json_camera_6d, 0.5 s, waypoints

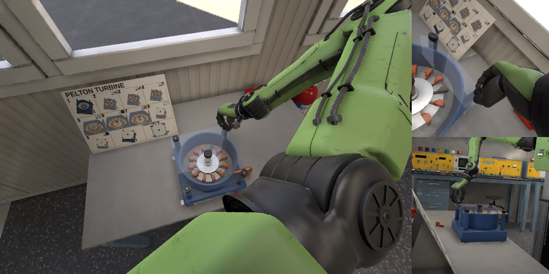R 82 -45 731, 1 56 83, -61 -65 45, 17, tips 16 31 124, 24 63 125, 6 64 125, -10 40 60. Base. Head -37 57. Camera 765, 0 -54 -84
{"arm": {"position": [0.082, -0.045, 0.731], "rotation": [-0.793, 0.509, -0.334, -0.609, -0.650, 0.455], "gripper": 0.017, "thumb": [0.016, 0.031, 0.124], "index": [0.024, 0.063, 0.125], "middle": [0.006, 0.064, 0.125], "ring": [-0.010, 0.040, 0.060]}, "base": [0.000, 0.000, 0.000], "head": [-0.651, 1.001]}

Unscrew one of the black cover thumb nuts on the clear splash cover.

{"arm": {"position": [0.082, -0.048, 0.730], "rotation": [-0.526, 0.721, -0.451, -0.850, -0.446, 0.280], "gripper": 0.002, "thumb": [0.016, 0.052, 0.117], "index": [0.022, 0.053, 0.122], "middle": [0.006, 0.055, 0.121], "ring": [-0.010, 0.041, 0.057]}, "base": [0.000, 0.000, -0.001], "head": [-0.650, 1.000]}
